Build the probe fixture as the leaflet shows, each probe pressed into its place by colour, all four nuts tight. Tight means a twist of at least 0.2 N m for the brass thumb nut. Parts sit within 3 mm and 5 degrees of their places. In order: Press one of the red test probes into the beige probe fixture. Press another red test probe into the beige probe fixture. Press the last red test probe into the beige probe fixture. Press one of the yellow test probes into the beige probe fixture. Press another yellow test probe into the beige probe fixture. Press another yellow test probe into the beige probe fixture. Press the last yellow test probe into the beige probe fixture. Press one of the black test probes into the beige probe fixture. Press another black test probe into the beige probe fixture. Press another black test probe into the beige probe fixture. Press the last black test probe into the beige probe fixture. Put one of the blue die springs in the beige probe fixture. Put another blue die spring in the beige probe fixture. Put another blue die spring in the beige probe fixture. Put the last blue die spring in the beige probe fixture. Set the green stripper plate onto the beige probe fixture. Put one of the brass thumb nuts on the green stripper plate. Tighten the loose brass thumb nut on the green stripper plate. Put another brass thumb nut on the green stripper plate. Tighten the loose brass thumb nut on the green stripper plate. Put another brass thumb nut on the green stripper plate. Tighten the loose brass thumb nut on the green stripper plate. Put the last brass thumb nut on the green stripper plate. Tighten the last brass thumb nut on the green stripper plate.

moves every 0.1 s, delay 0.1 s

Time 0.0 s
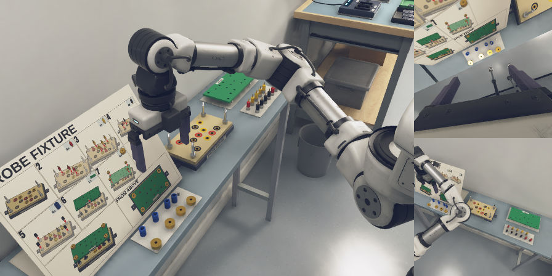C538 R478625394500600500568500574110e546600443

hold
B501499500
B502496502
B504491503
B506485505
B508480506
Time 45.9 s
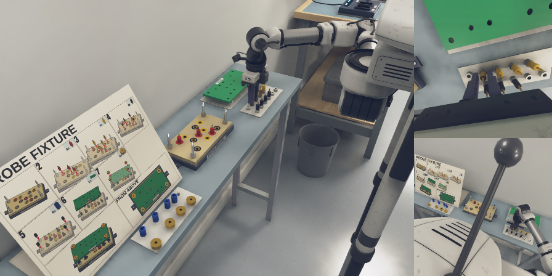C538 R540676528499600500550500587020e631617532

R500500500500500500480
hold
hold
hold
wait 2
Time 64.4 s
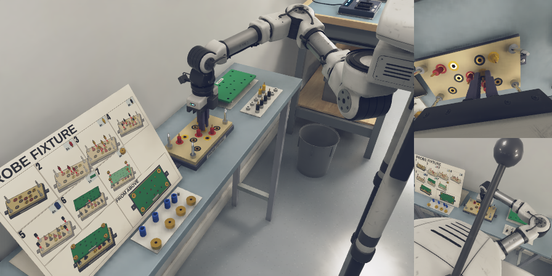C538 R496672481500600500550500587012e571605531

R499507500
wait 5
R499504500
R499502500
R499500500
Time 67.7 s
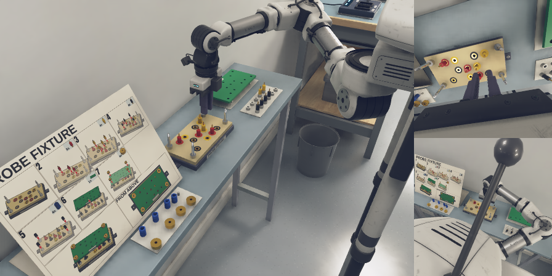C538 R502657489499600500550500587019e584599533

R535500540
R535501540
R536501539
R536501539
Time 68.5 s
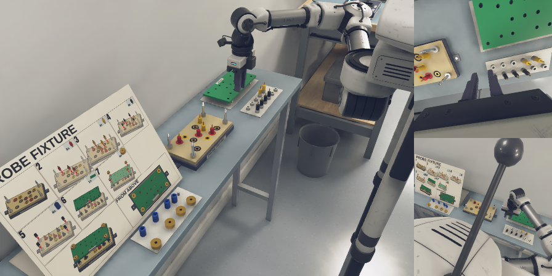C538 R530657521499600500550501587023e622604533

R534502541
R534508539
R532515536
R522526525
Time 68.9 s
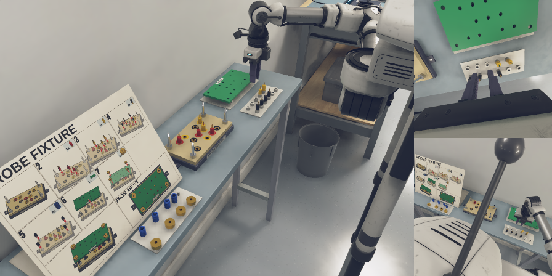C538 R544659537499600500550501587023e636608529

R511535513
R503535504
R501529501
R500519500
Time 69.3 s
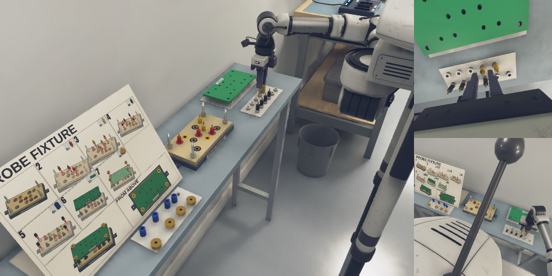C538 R549672543500600500550500587023e638615529

R499512500
R499506500
hold
hold
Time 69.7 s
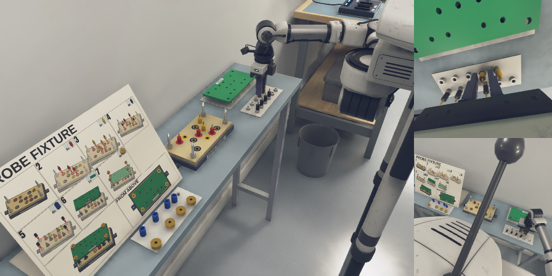C538 R549676543500600500550500587023e638617529

R500500500500500500478
hold
hold
hold
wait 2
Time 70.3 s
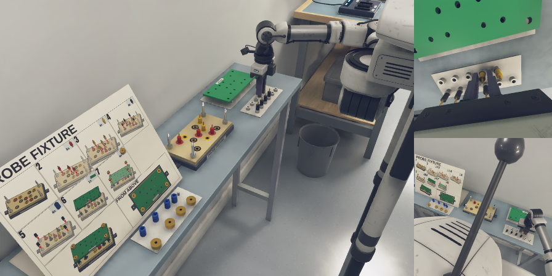C538 R549676543500600500550500587012e638617529

hold
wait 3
R500495500
R500490499
R500482500
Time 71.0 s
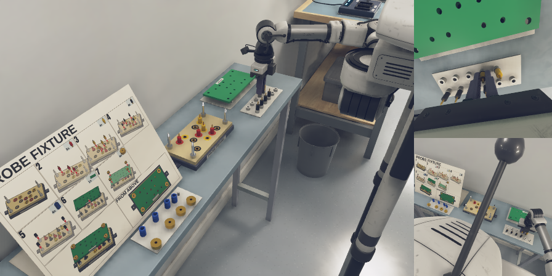C538 R549674543500600500550500587012e638616529

R500476500
R500467500
R498462497
R489462488
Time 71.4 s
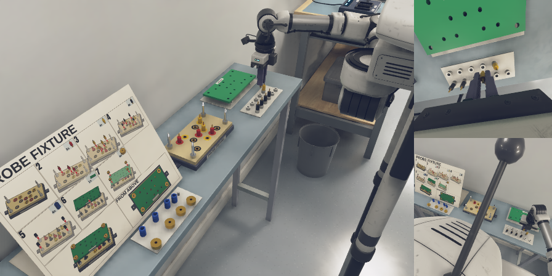C538 R548662542499600500550500587012e638609528

R477467478
R469480469
R466492465
R465500462
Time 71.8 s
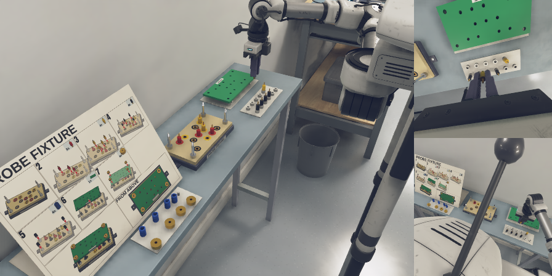C538 R537653531500600500550500587012e627603531

R465502461
R464502461
R464501461
R463500461
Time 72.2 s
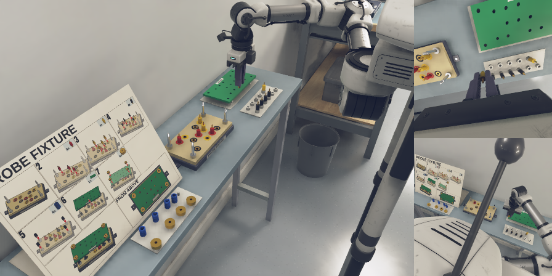C538 R523653515500600500550500587012e611600534

R463500461
R462501463e453491498
R463502464
R463501464
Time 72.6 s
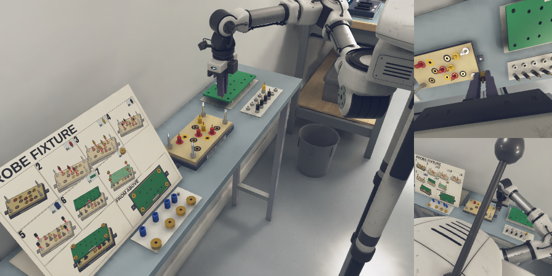C538 R508654500500600500550500587012e591597534

R463500463
R463499462
R464499462
R465501462
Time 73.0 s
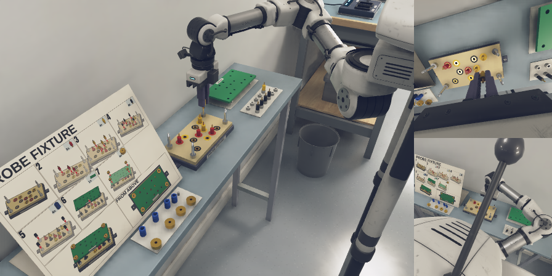C538 R493654484500600500550500587012e571596529

R468505464
R475517473
R484527483
R493531493
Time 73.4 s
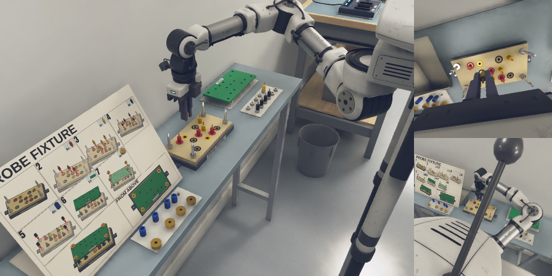C538 R482660473500600500550500587012e557598523

R498527498
R500519501
R500512500
hold
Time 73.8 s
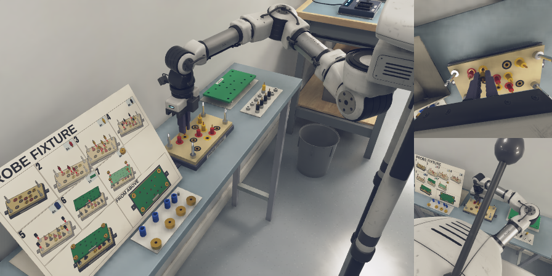C538 R482668472500600500550500587012e556603524

R501502500
hold
hold
hold
hold
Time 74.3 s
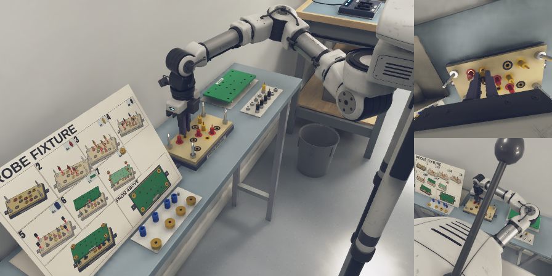C538 R482669472500600500550500587012e556603524

hold
R499502500
R499503501
R499504501
R499504501
R499504500
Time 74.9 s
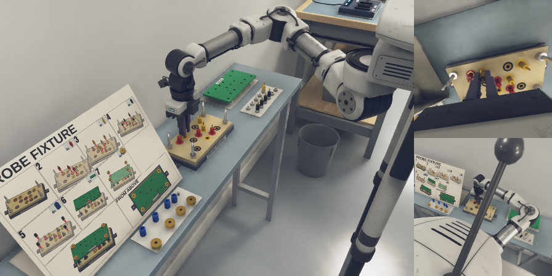C538 R482670472500600500550500587012e556604524

R500503500
R500504500
R500505500
hold
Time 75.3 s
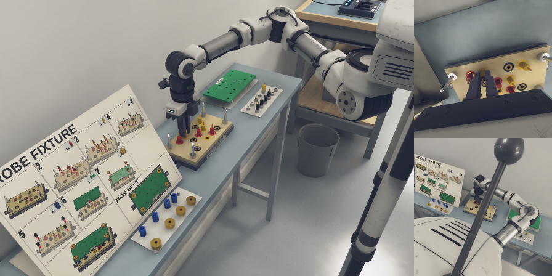C538 R482671472500600500550500587012e556604524

hold
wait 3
R499503501
R499505500
R499506501
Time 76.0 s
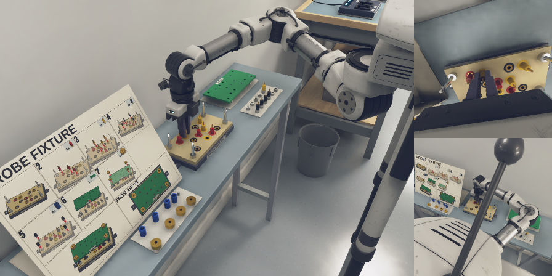C538 R482672472500600500550500587012e555604524

R499507501
R498508501
R498509500
R498508500
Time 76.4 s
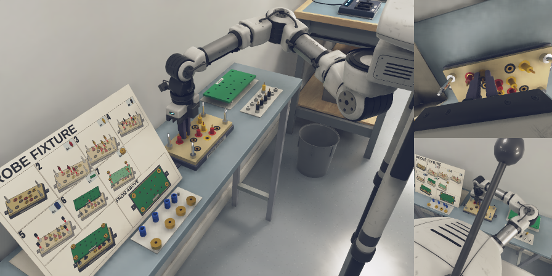C538 R482673472500600500550500587012e555605524

hold
R498508501
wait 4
R498505500
R498503500
R498501500
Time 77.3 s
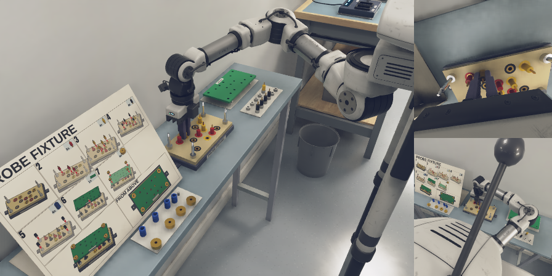C538 R482673472500600500550500587012e555605524

R498500500
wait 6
R498501500500500501515
R498501500500500501507
hold
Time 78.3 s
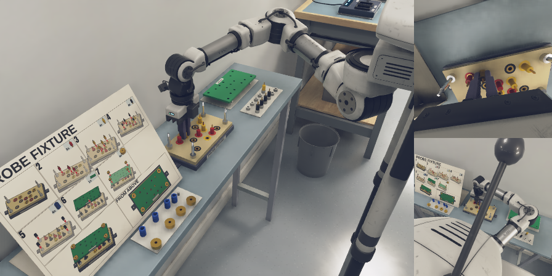C538 R482673472500600500550500587014e555605524

hold
hold
hold
hold
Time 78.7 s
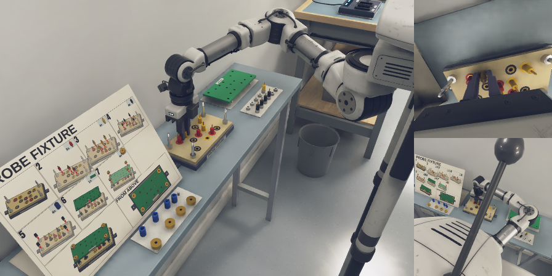C538 R481673472500600500550500587019e555605524

hold
R501495500
R501490500
R500483500
R501476500
